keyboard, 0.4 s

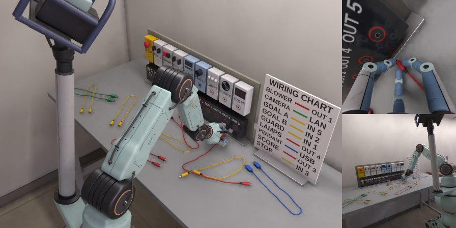R 224 1026 1240, 54 62 57, -42 79 -45, 18, tips 0 -17 147, 15 8 146, -15 8 146. Base. Camera 1044, 0 59 81, 100 1 0

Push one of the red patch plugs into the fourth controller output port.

> f3
